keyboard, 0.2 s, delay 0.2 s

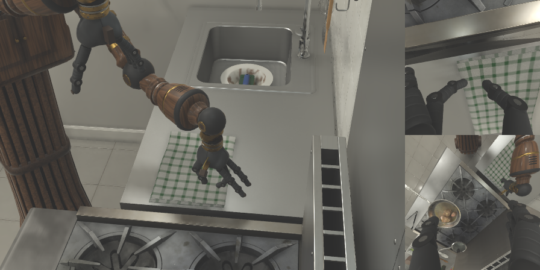R -237 642 985, 0 100 0, 80 0 60, 126, tips 0 -75 145, 23 74 147, 0 74 147, -23 74 147. L -18 1139 1141, -2 100 1, -92 -2 39, 27, tips 0 28 144, 23 -102 130, 0 -17 145, -23 -101 130. Camera 1225, -3 64 77, 100 4 0

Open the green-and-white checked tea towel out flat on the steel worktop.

L> d3 f14 s9 q6 z2 thumb 0 7 2 index 0 -3 -3 middle 0 -15 4 ring 0 -3 -3
